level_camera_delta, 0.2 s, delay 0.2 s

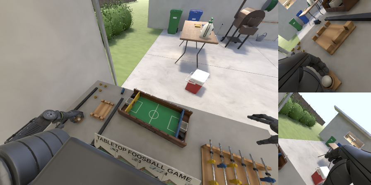R 479 386 140, 1 91 41, 3 -41 91, 81, tips 13 -10 103, 18 89 104, 3 89 105, -11 90 102, -24 88 86. L -456 659 316, 0 100 0, -53 -1 -85, 38, tips 12 -14 105, 20 -64 105, 6 -65 106, -8 -34 55, -18 -33 50. Base. Camera 680, 0 75 66, 100 0 0

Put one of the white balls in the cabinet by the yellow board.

R500500500 L500500500500500500486t500493500i500507500m500507500r500500500l500500499 B500500500
